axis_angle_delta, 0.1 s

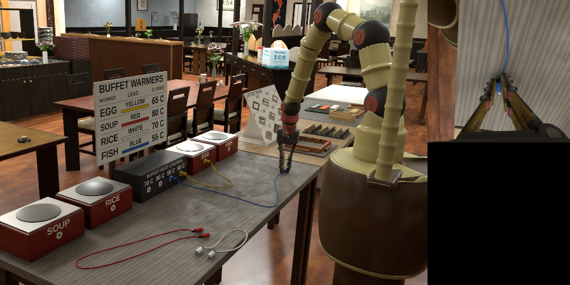R 460 -258 22, 0 1 -100, 96 27 0, 13. Base. Camera -243 1490 674, 50 -82 -28, -84 -54 4

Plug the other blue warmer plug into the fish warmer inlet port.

position: -0.2 0.0 -0.1; rotation: -0.54 0.76 0.37 0.4; gripper: 0.0
base: 0.0 0.0 0.0
